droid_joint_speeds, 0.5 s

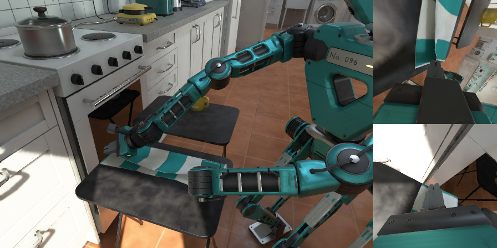R joints 74 13 -121 28 46 -48 -120, 716 -355 631, 59 -58 -56, -26 -79 55, 2. L joints 63 -4 -77 33 112 -85 -15, 444 -89 627, -53 -55 -64, -45 -46 77, 2. Torso joints 10. Camera 756 357 1160, -37 -76 -53, -90 43 1

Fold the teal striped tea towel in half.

[-0.08, -0.12, 0.04, -0.25, 0.05, 0.08, -0.11, 1.00, 0.00, -0.05, 0.01, -0.14, 0.00, -0.03, -0.09, 1.00, 0.000]
